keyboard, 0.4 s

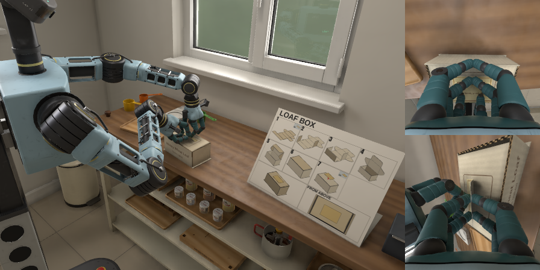R -65 619 1113, 57 68 45, -51 73 -46, 0, tips 18 -8 128, 19 5 128, -19 6 128, -19 -6 128. L -23 628 1148, 6 100 6, 69 0 -73, 0, tips 18 6 128, 19 -5 128, -19 -6 127, -19 5 127. Base. Camera 718, 1 48 87, 100 -2 0

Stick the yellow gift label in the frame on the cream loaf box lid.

R> middle 0 1 0 ring 0 -1 0 L> r14 z7 thumb 0 18 9 index 0 -26 15 middle 0 -27 16 ring 0 28 16
